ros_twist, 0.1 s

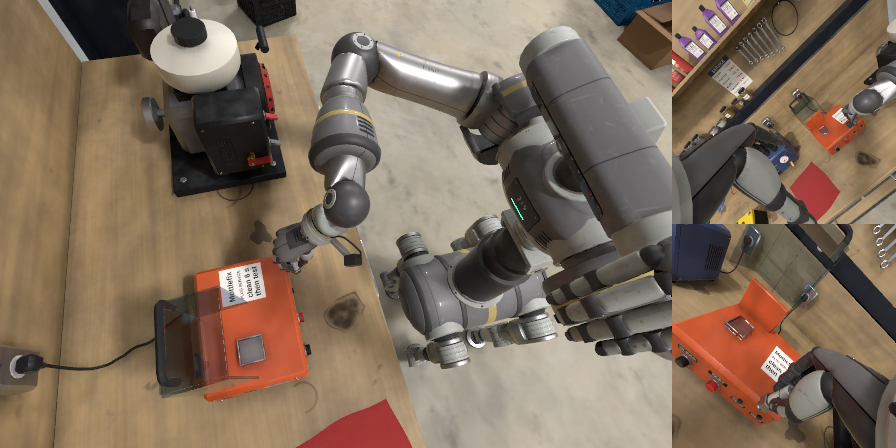R 623 -25 184, -1 0 -100, 100 1 -1, 7, tips 13 29 105, 18 48 106, 4 49 106, -10 42 102, -23 43 92. L 384 196 574, 0 0 -100, -100 0 0, 81, tips 13 10 103, 18 -89 104, 3 -89 105, -11 -90 102, -24 -88 86. Camera 632 212 837, -15 -42 -90, -97 25 5

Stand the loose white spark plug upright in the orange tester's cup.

right_twist: {linear: {x: 0.070, y: 0.211, z: -0.002}, angular: {x: 0.00, y: 0.00, z: 0.00}}
right_gripper: {position: 0.000}
right_thumb: {thumb_x: 0.000, thumb_y: 0.000, thumb_z: 0.000}
right_index: {index_x: 0.000, index_y: 0.000, index_z: 0.000}
right_middle: {middle_x: 0.000, middle_y: 0.000, middle_z: 0.000}
right_ring: {ring_x: 0.000, ring_y: 0.000, ring_z: 0.000}
right_little: {little_x: 0.000, little_y: 0.000, little_z: 0.000}
left_twist: {linear: {x: 0.000, y: 0.000, z: 0.000}, angular: {x: 0.00, y: 0.00, z: 0.00}}
left_gripper: {position: 0.081}
left_thumb: {thumb_x: 0.000, thumb_y: 0.000, thumb_z: 0.000}
left_index: {index_x: 0.000, index_y: 0.000, index_z: 0.000}
left_middle: {middle_x: 0.000, middle_y: 0.000, middle_z: 0.000}
left_ring: {ring_x: 0.000, ring_y: 0.000, ring_z: 0.000}
left_little: {little_x: 0.000, little_y: 0.000, little_z: 0.000}
